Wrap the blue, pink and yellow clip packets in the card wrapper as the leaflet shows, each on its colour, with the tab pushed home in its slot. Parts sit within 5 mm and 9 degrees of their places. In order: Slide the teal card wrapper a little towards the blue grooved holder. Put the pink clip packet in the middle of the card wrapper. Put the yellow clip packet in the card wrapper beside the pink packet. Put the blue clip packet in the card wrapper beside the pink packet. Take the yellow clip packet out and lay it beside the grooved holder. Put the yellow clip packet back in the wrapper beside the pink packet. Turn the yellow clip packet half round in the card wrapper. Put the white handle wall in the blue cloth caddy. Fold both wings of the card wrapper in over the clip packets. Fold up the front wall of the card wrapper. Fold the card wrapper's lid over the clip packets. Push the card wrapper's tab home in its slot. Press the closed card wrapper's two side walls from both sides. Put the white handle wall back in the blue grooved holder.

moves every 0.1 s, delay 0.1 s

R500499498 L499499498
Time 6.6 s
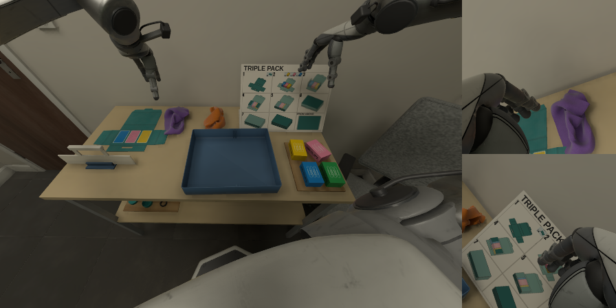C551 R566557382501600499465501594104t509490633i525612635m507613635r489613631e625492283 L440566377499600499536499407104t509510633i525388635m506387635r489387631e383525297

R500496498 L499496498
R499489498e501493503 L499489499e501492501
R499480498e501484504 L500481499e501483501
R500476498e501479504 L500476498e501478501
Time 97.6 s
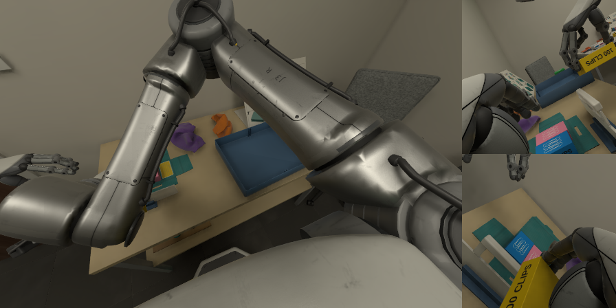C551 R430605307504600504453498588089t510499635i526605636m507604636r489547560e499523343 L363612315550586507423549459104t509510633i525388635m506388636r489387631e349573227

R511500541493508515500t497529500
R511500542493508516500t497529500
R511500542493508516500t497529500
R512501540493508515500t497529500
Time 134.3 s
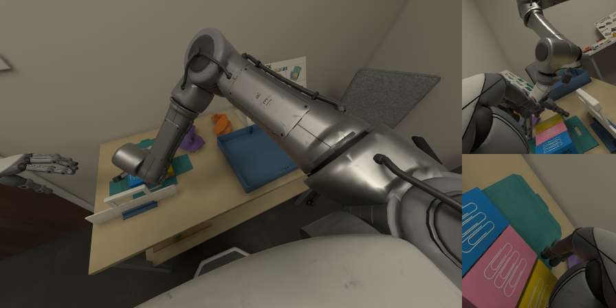C551 R426640353525596512456500590104t508485631i525622631m507624635r489547560e494535342 L363612315550586507423549459104t509510633i525388635m506388636r489387631e349573226

R495472497500500501500e499481496
R495458497498500503500e506471498
R497449497497501506500m500500499e514466502
R498445495496501508500e519466504
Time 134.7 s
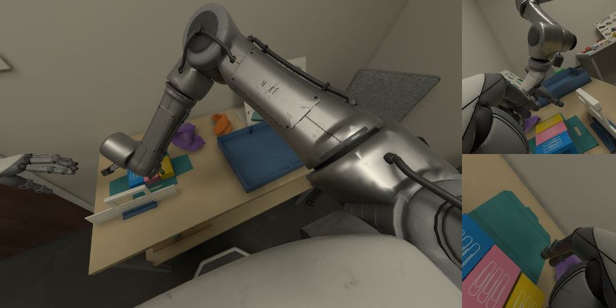C551 R423625352521597510456500590104t508485631i525622631m507624634r489547560e497523341 L363612315551586507423549459104t509510633i525388635m506388636r489387631e349573227

R497446489496501508500e518469502
R494460473496501507500e507478495
R490475458496501506500e493487489
R487489449497501504500e482495485
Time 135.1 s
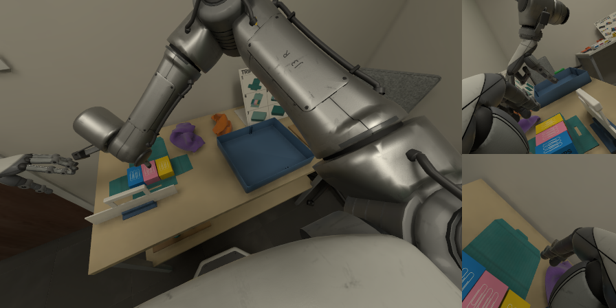C551 R419608341510599504457500590104t508485631i525622631m507624634r489547560e501512340 L363612314550586507423549459104t509510633i525388635m506388636r489387631e349573226

R487497446498500503500e476501483
R488502445498500503500e473504481
R488502448498501503500
R491501457
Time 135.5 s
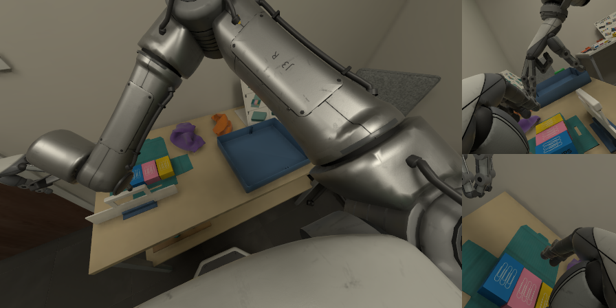C551 R413608319505600502458501591104t508485631i525622631m507624634r489547560e491512332 L363612315550586507423549459104t509510633i525388635m506388636r489387631e349574227

R494501469499500502500
R497500484
R500499495
hold
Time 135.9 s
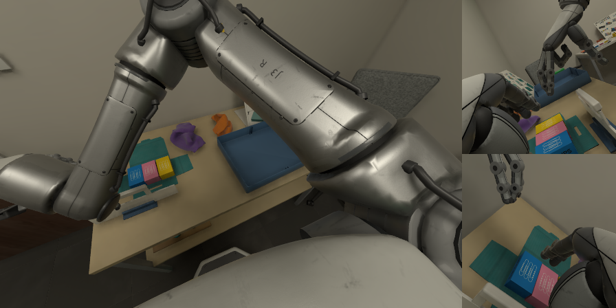C551 R411608311503600501458501591104t508485631i525622631m507624634r489547560e487513329 L363612315550586507423549459104t509510633i525388635m506388636r489387631e349574227

hold
hold
Rt500501501i500498501r500499501
Rt500502501i500495502m500496501r500492513
Rt500504501i500492503m500492501r499504549
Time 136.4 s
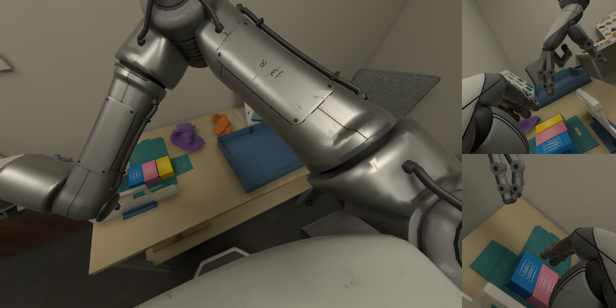C551 R411608310503600501458501591104t508486632i525620632m507623634r489543564e487513329 L363612315550586507423549459104t509510633i525388635m506388636r489387631e349574227

Rt500504501i500493503m500490501r498544568
Rm500493501r498574551
hold
Rr502529500
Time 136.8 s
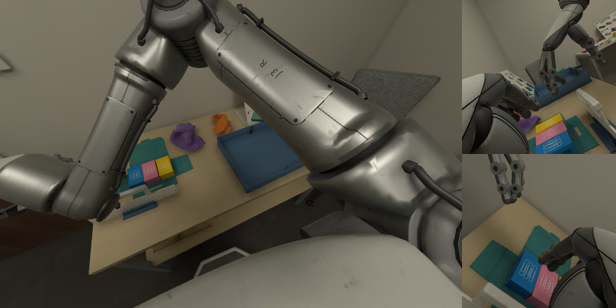C551 R411608310503600501458501591104t509490633i525613635m507613635r487605633e487513329 L363612315550586507423549459104t509510633i525388635m506388636r489387631e349574227

Rr502508499
R502500499t501505501i500497501m500498500r501499499
R502504500500500501500t501509501i500494501m500494500r500494499
R502509500t502511501i500491501m500491500r500491500
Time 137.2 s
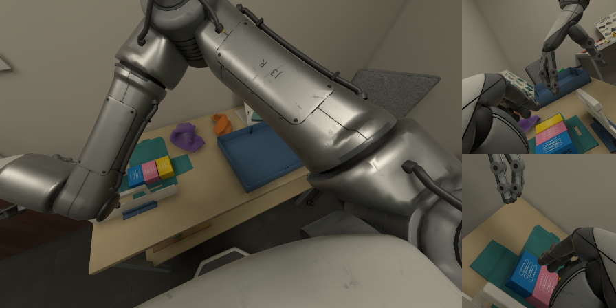C551 R411609311503600501458501591099t510495634i525609636m507610635r489609631e487514329 L363612315550586507423549459104t509510633i525388635m506388636r489387631e349574227

R502514501499500501500t502510500i500490500m500490500r500490500
R502516502499500502500t502510500i500490499m500490500r500489500
R502515502499500502500t502510500i500491499m500490500r500489500e498512503
R502514500t502511500i500491500m500489500r500490500e497510501
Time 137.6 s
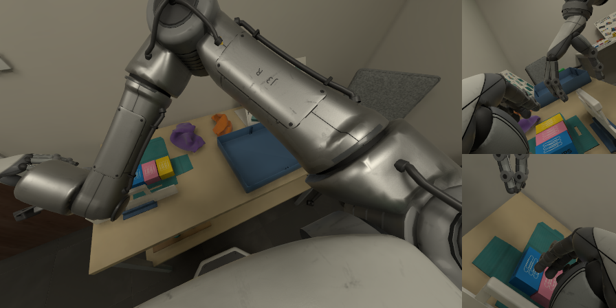C551 R412616311501600499458501591072t512508634i525595635m506597635r489595631e486519331 L363612315550586507423549459104t509510633i525388635m506388636r489387631e349574227

R502512500t502511500i500491500m500489500r500490500e497509500
R502510500t502510500i500490500m500489500r500490500
R502509500t500503500i500489500m500490500r500495500
R502508500t500502500i500495500m500495500r500495500
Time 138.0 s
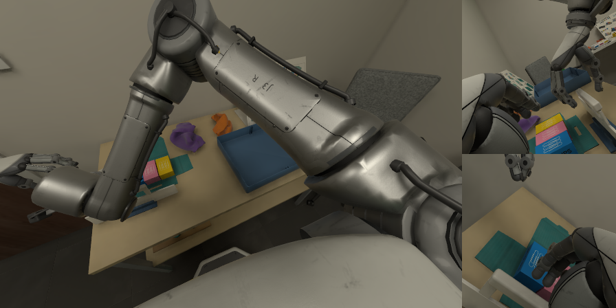C551 R412620312501600499458501591047t514520634i525583635m506583635r489584631e485521331 L363612315550586507423549459104t509510633i525388635m506388636r489387631e349573227

Rt500502500i500496500m500497500r500496500
R501500499t500499500i500499500
Rt500505499i499495499m500498499
Rt500501500i500499500m500499500
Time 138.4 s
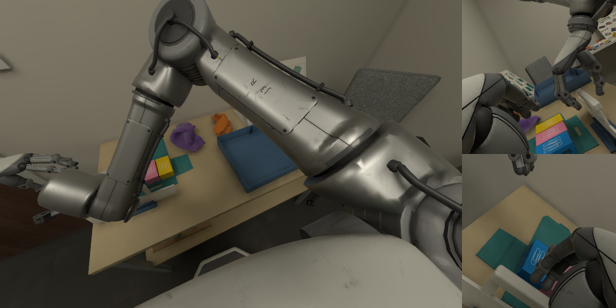C551 R412622311501600499458501591040t514522634i525577635m506579635r489580631e485522331 L363612315550586507423549459104t509510633i525388635m506388636r489387631e349573227

Rt500503500i500499500m500499500r500498500
Rt500500501
Rt501503500i500496500m500496500r500495500
Rt501506500i500492500m500493500r500493500
Rt502509500i500490500m500490500r500490500
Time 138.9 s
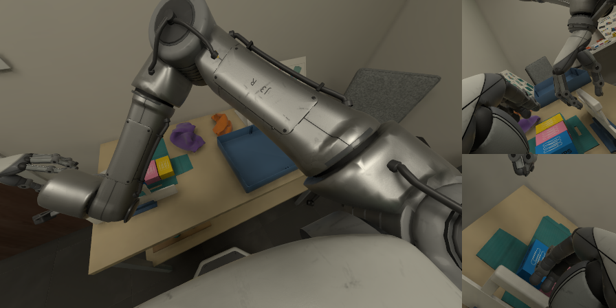C551 R412622311501600499458501591033t514525634i525574635m506575635r489574631e485522331 L363612315550586507423549459104t509510633i525388635m506388636r489387631e349573227

Rt502511500i500489500m500489500r500490500
Rt502510500i500495500m500495500r500495500
Rt500503500i500495500m500495500r500495500
Rt500501499i500498499m500499499r500496500
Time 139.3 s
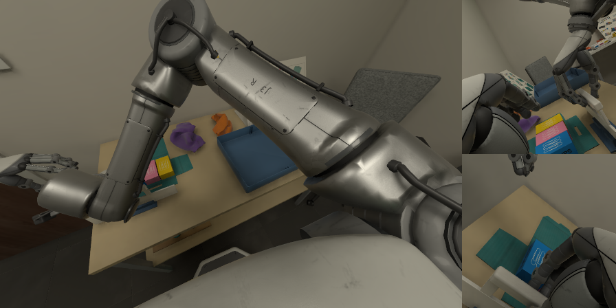C551 R412621311501600499458501591014t516535634i525565636m506566635r489565632e485522331 L363612315550586507423549459104t509510633i525388635m506388636r489387631e349573227

Rt501512496i499491497m500496498r500494500
Rt502523491i498488495m500494497r500497499
Rt503525490i498487495r500496498
Rt502525490i498487495m500494498r500495498
Rt502524491r500496498
Rt502523492
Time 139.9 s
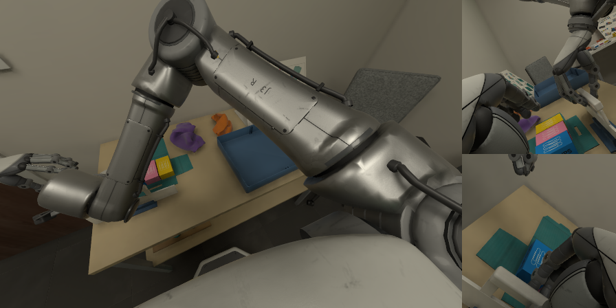C551 R412622311501600499458501591011t516536634i525563635m507563634r489563631e485522331 L363612315550586507423549459104t509510633i525388635m506388636r489387631e349573227

Rt502522492i498488496m499495498
R501498500t502520493i498489496r500497499
R501495500t501519493
R501492499t501518494i498490497m500496499
R502493499t501517494
Rt501517494
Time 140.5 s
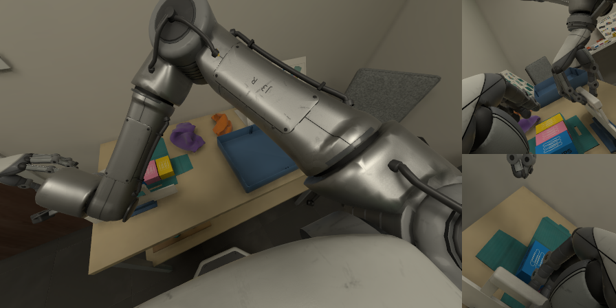C551 R412620311501600499458501591011t516536634i524563635m506564635r489563631e486521331 L363612315550586507423549459104t509510633i525388635m506388636r489387631e349573227

Rt501516494i499491496m500496498
Rt501515495
R501497499t500515495i499492497
R501489499t501517494i499491497
R501481499t501519494i499490497
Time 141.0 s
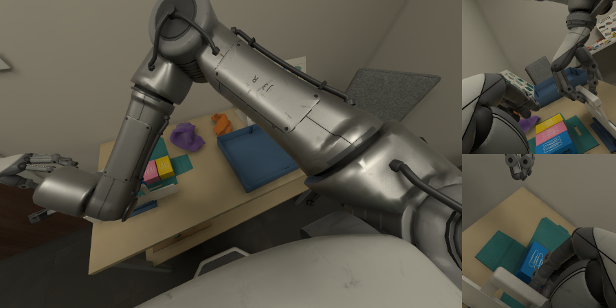C551 R412618311501600499458501591011t516536633i524563635m506563634r489563631e486520331 L363612315550586507423549459104t509510633i525388635m506388636r489387631e349573227

R501475499t501519493i499489496m500495498
R502471501t501519494e507480498
R508466506t501519494e514476502
R516466513t501519494e522476509
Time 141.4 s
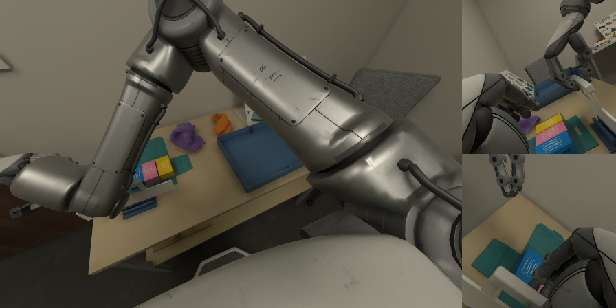C551 R413606313501600499458501591011t516536634i525563635m507563634r489563631e490511332 L363612315551586507423549459104t509510633i525388635m506388636r489387631e349573227

R527478522t501519494e529483517
R535491529t500518494i498490497e534491522
R538498532t500517494e537496523
R537498533t500516495i499491497m500496499e538497522
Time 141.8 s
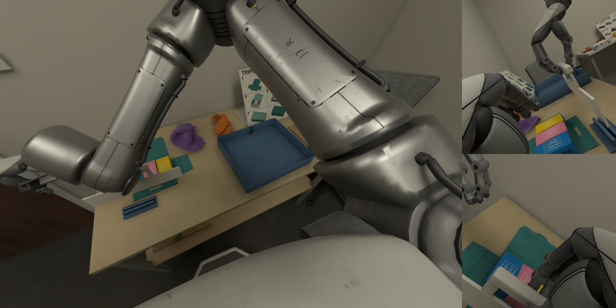C551 R424601322500600499458501591011t516536634i525563635m507563634r489563631e505506340 L363612315550586507423549459104t509510633i525388635m506388636r489387631e349574227

R535498534t500516495e539498520
R534498535500500499500t500515495e539499518
R532498536t500515495i499492497r500498499e539501516
R530498538t500514495i499493497e539502514
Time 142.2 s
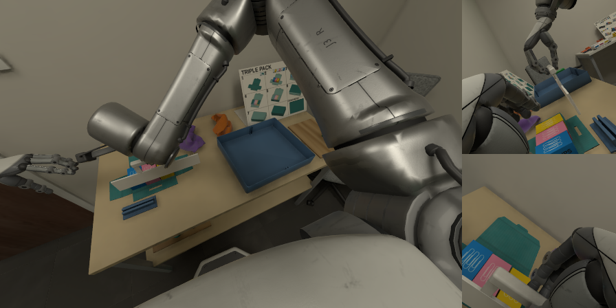C551 R438601337501600499458501591011t516536634i525563635m507563635r489563631e522505348 L363612315550586507423549459104t509510633i525388635m506388636r489387631e349574227

R530498538501500499500t500513496e539502512
R532497537t500514496e540502510
R533497536t500515495e541502509
R534497536t500516495i498492498e541502507
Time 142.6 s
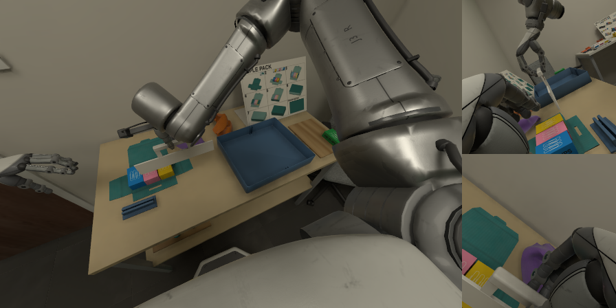C551 R451600353502600500457501590011t516535634i525563635m507563635r489563631e540506352 L363612314551586507423549459104t509510633i525388635m506388636r489387631e349573226

R535498535500499500500t500516495m499496498e541502504
R536498534t500516495e541502502
R537497532t500515495e540502500
R539497530501500500500t500515495i499492497e540503498
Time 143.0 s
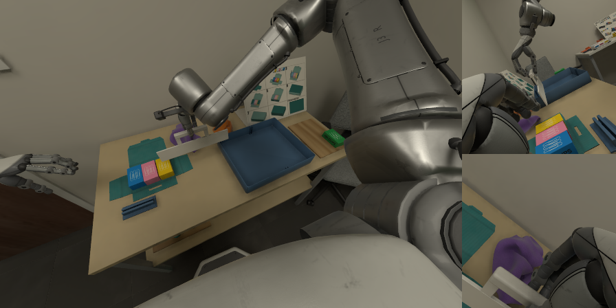C551 R465600368502600499457501590011t516536634i524563636m506563635r489563631e558506353 L362612314550586507423549459104t509510633i525388635m506388636r489387631e349573226

R541498528t500514495e540504496
R542499526t500514495e539503494
R542498524t500514495r500499500e538502492
R543497523500500499500t500516495
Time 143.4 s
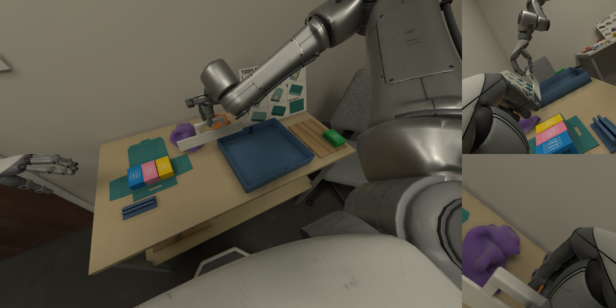C551 R482599380502600500456501590011t516535634i525563635m506563635r489563631e576508350 L362612314550586507423549459104t509510633i525388635m506388636r489387631e349574226

R544497523t500516495i499492497r500498499
R544498524t500517495
R543499525t500517495i499491497e531503487
R542500526t500517495e526502487
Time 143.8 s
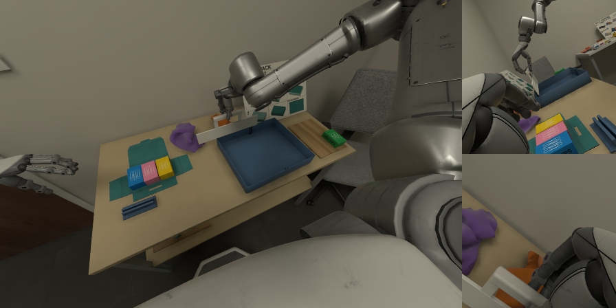C551 R502599392503600500456501590011t516536634i525563635m506563635r489563631e591509345 L362612314550586507423549459104t509510633i525388635m506388636r489387631e349574226

R541500527t500516495r500499500e523503488
R539500525501499499500t499515495e523508490
R534500521t499514495i499492497e520511492
R526500515t499514495r500498499e514508495
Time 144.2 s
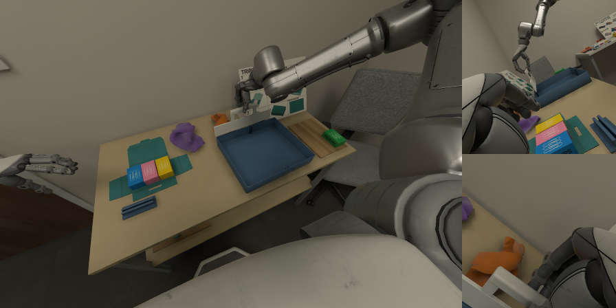C551 R516599401504600501455501589011t516536634i525563635m506563635r489563631e601511340 L362612314550586507423549459104t509510633i525388635m506388636r489387631e349574226

R514499507t499514495
Rt499515495
R500499499t499516495
Rt499517495i498492497
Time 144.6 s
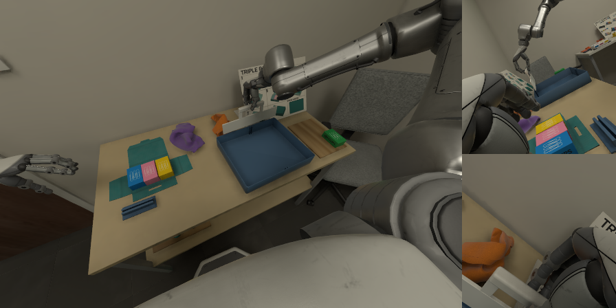C551 R521599404504600501455501589011t516536634i525563635m506563635r489563631e603512339 L362612314550586507423549459104t509510633i525388635m506388636r489387631e349574226

Rt499517495
Rt499516495i499491497
Rt499516495
Rt499515495
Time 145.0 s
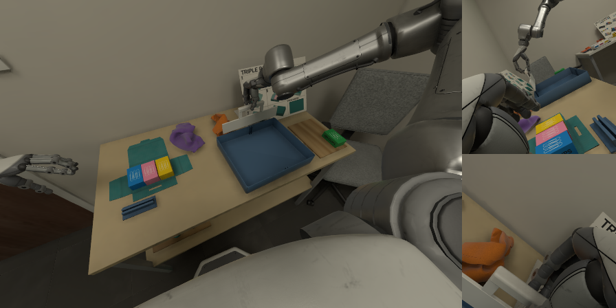C551 R521599404504600501455501589011t516536634i525563635m506563635r489563631e603512339 L362612314550586507423549459104t509510633i525388635m506388636r489387631e349574226

Rt499515495i499492497
Rt499514495
Rt499514495
Rt499514495
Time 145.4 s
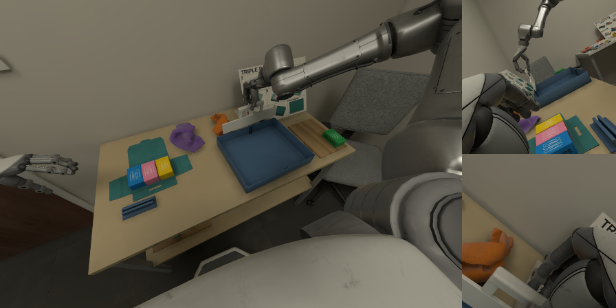C551 R521599404504600501455501589011t516536634i525563635m506563635r489563631e603512339 L362612314550586507423549459104t509510633i525388635m506388636r489387631e349574226

R501505499500500501500t499515495
R501515500t499516495i498492497
R501523501499500501500t499517495i498491497m500495498
R501525501499500501500t499517495
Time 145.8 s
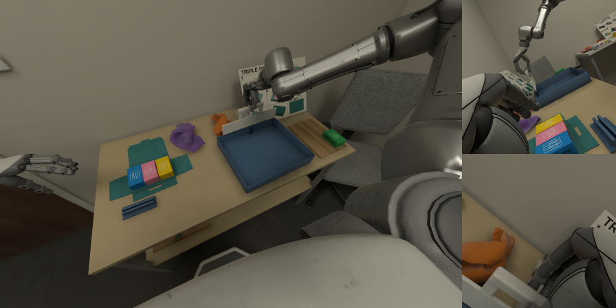C551 R521604405503600501455501589011t516536634i525563635m506563635r489563631e603516341 L362612314550586507423549459104t509510633i525388635m506388636r489387631e349574227

R502526501500500502500t499517495
R502526500500500502500t499516495
R502523500t498515495i499491497e495514508
R501519500500500501500t498514495i499492497m500496498
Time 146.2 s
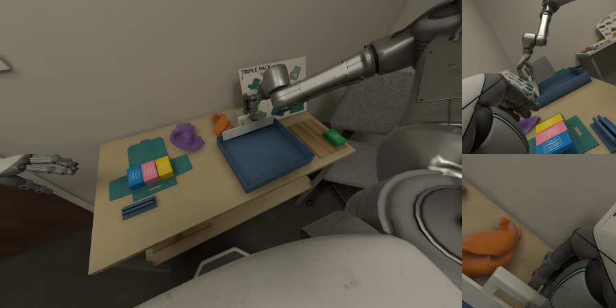C551 R521615405501600499455501589011t516536634i525563635m506563635r489563631e602523343 L362612314550586507423549459104t509510633i525388635m506388636r489387631e348574226

R501515500t498514495r500499500
R501511499t498514495
R501506501499500500500t498514495
R500504503496500499500t498516495r500498499
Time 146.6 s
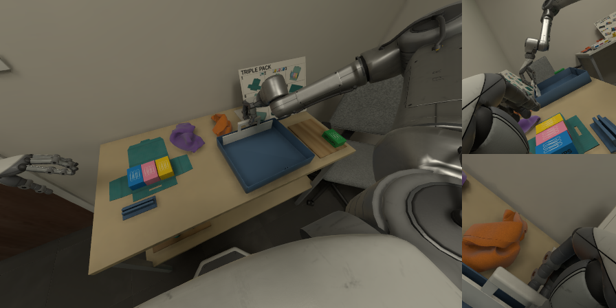C551 R521622406501600499455502589011t516536634i525563635m506563634r489563631e602526345 L362612314550586507423549459104t509510633i525388635m506388636r489387631e349574226

R498502505495500497500t498517495i499491497m500495498
R496501506494500496500t498518494
R497500505495500497500t498517494
Rt498517494
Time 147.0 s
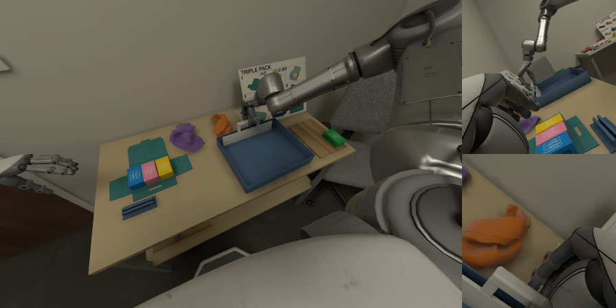C551 R520623408504600491455510589011t516536634i525563635m507563634r489563631e595522348 L362612314550586507423549459104t509510633i525388635m506388636r489387631e349574226

Rt498516495
Rt498516495
Rt498515495
R501500499t499507498i499496499m500498499r500499500
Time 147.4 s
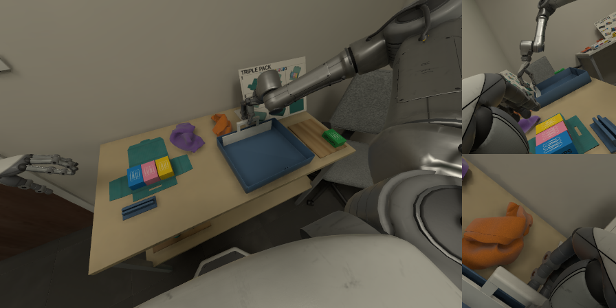C551 R520623408505599490455511589012t516535634i525563635m507563635r489564631e594522348 L362612314550586507423549459104t509510633i525388635m506388636r489387631e349574226

Rt500501500i500501500m500501500r500501500
Rt500499500
Ri500501500m500501500r500501500
Rt500499500m500501500r500501500
Rt500499500i500502500m500502500r500502500
Rt499495500i500506500m500506500r500506500
Rt499492500i500511500m500509501r500510500
